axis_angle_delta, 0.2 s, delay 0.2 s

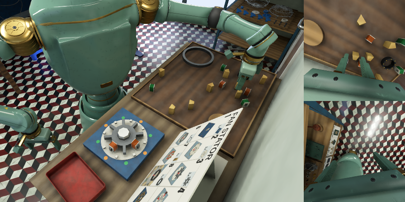R 247 -349 664, 0 0 -100, -50 -87 0, 110. L 511 457 913, -1 -1 -100, -61 79 0, 36. Base. Camera 863 -155 1491, -57 33 -75, 48 88 1

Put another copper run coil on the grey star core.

right position: 0.0 0.0 0.0
left position: 1.5 5.9 -0.9; rotation: 0.05 -0.02 -1.00 8.2
base: 0.0 0.0 0.0
